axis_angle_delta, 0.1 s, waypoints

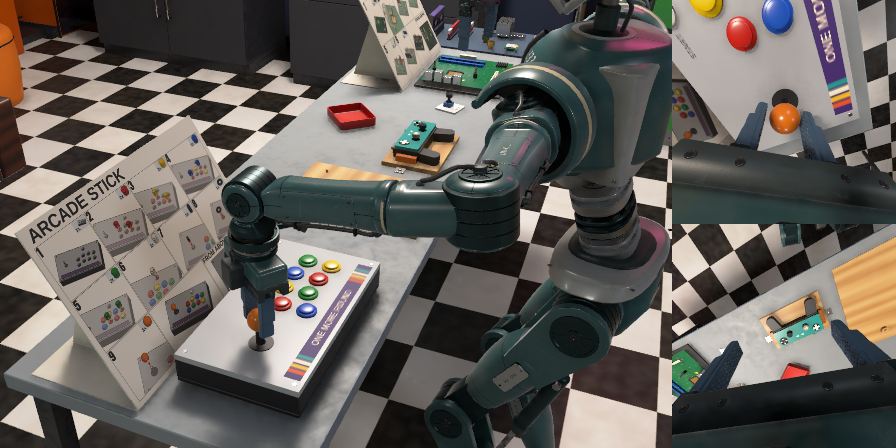R 353 -222 1147, 0 0 -100, 0 100 0, 110. L 269 602 952, 0 0 -100, -92 39 0, 41. Base. Camera -300 1214 1629, 49 -69 -53, -81 -58 1

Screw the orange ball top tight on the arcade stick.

right position: 0.0 0.0 0.0
left position: 0.0 0.0 0.0; rotation: -0.01 0.00 1.00 28.5
base: 0.0 0.0 0.0
